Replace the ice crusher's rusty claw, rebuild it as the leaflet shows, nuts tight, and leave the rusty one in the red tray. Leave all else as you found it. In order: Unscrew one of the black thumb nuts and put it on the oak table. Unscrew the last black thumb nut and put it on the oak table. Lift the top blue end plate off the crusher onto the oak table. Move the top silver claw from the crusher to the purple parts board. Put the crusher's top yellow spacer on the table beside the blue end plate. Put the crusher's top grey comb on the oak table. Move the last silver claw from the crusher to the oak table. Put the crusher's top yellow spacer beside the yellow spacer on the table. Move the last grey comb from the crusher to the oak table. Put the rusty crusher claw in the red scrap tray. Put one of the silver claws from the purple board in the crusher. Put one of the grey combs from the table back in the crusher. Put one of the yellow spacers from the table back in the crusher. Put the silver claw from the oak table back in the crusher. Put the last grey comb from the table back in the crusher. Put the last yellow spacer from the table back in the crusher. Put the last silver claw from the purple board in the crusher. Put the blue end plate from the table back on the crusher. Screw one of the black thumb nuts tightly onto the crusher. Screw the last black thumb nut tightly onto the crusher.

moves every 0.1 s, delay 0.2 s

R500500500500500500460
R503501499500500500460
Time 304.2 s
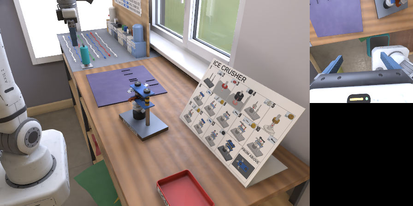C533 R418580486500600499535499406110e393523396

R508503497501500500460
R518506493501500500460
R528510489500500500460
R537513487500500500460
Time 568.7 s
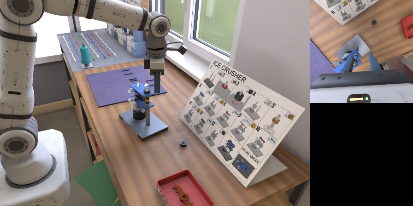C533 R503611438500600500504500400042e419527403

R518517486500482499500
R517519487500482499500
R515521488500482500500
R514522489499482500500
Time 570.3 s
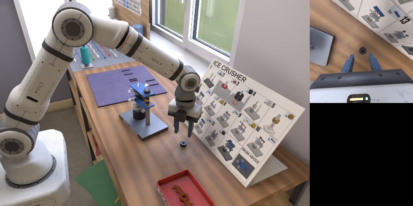C533 R527650420499600500591501458042e448541403

hold
hold
R500499500
hold
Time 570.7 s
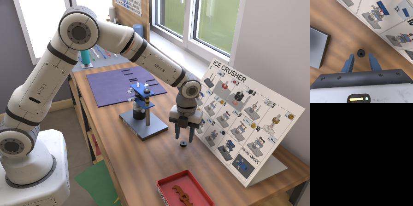C533 R527655419499600500592500460042e451543404

R500502500
R499505500
R499509500
R499513500
R500513500
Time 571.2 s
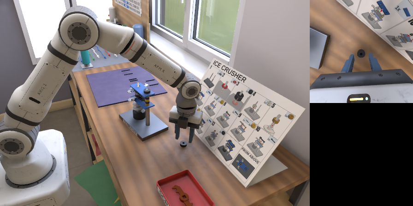C533 R527656419500600500592500460042e452544404

R500511500
R500506500
R500502500
hold
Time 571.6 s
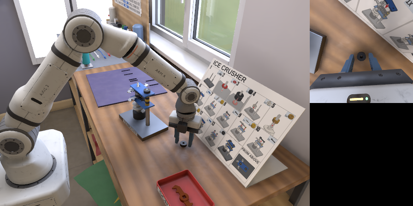C533 R527661419499600500592501460042e454546404

R500500500500500499460
R500500500500500499460
R499499500500500500460
hold
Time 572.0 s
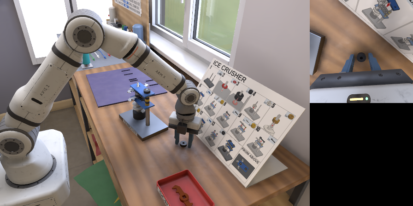C533 R527662419500600500592500460035e454546404

R500500500
hold
R500499500
R500493500
R500487500
R500484500
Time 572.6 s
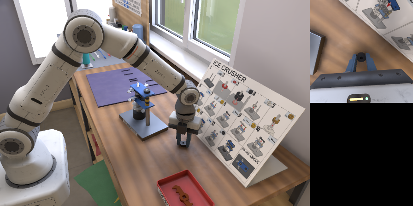C533 R527662419500600500592500460025e454546404

R500485500
R500490500
hold
hold
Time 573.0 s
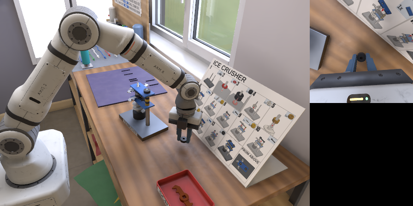C533 R527655419500600500592500460025e451544404

hold
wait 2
R499501500
hold
hold
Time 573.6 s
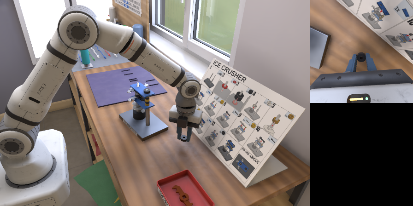C533 R527655419500600500592500460025e451543404

hold
R498493501500492500500
R495485504500485500500
R490472508500482500500
R487462512500482500500
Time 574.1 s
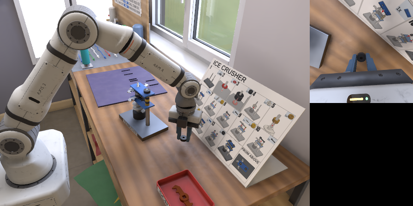C533 R527654419500600500593500465025e450543404

R484454514500482500500
R483451515500482500500
R482451515500482501500
R480453517500481501500
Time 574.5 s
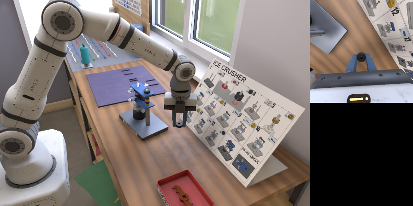C533 R522638424500600500600500491025e441536404

R476457522500482500500
R472462526500482500500
R467470530500482500500
R463479533500482501500
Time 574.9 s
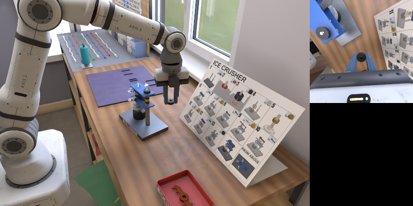C533 R513618432500600500598500519025e428530404

R460488536500482501500
R460495536500482500500
R463499534500482500500
R467501530500483501500
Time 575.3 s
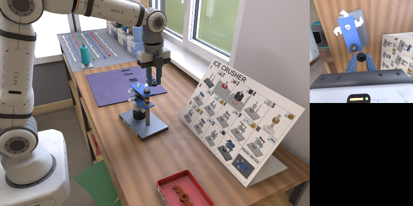C533 R497608446500600500589500545025e416527404

R478506520501488501500
R489510510501494501500
R497507504
R499503501
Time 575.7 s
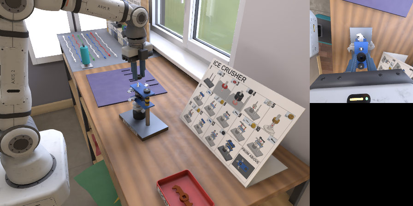C533 R484609459500600500576500565025e411525405

hold
hold
R500504500
R500507500
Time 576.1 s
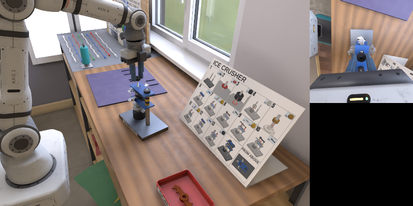C533 R482611460499600500575500566025e411526406

R500508500
R500508500
R500509500
R500509500
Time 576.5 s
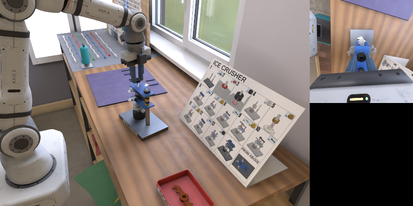C533 R483613460499600500575500566025e411526406

R500505500
hold
hold
R499502499500522500500
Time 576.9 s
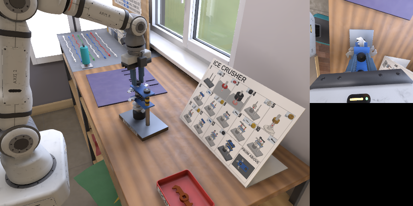C533 R483616460500600500575500566025e412526407

R499502499500545500500
R499502500500554500500
R499502500500555500500
R499502500500556500500
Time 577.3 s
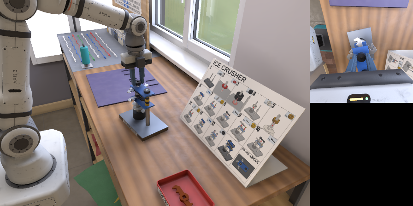C533 R483616460500600500592500539025e412526407

R499502500501556500500
R499502500501555500500
R499502500501555501500
R499502500501555501500
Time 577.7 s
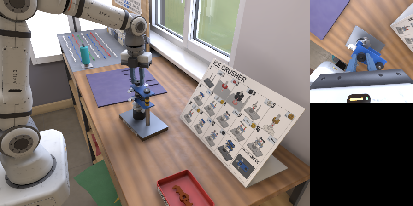C533 R483616460500600500591500458025e412526407

R499502500501556501500
R499502500501556501500
R499502500501555501500
R499502500501555501500
